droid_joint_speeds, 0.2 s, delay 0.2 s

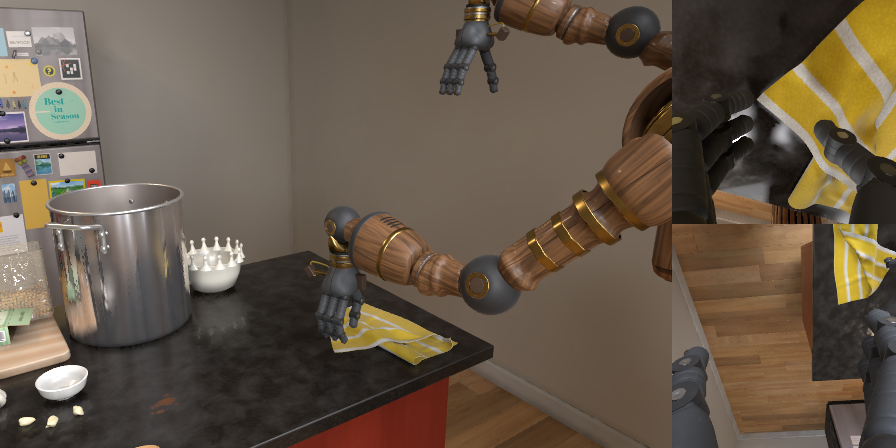R joints 111 -21 6 8 -116 -67, 666 15 1461, 0 0 -100, 0 100 0, 126, tips 0 -75 145, 23 74 147, 0 74 147, -23 74 147. L joints 36 19 63 16 -101 101, 629 413 966, -1 -1 -100, 34 -94 0, 51, tips 0 35 145, 23 -33 147, 0 -34 147, -23 -34 147. Torso joints 909. Camera -248 1031 1514, 79 -54 -28, -56 -83 0

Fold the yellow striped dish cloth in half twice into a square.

[-0.13, 0.00, 0.23, -0.04, -0.11, 0.02, 0.00, 0.000, 0.000, 0.000, 0.000, 0.000, 0.000, 0.000, 0.000, 0.000, 0.000, 0.000, 0.000, 0.01, 0.00, -0.03, 0.00, 0.01, -0.01, 0.58, 0.000, 0.000, 0.000, 0.000, 0.000, 0.000, 0.000, 0.000, 0.000, 0.000, 0.000, 0.000, 0.000]
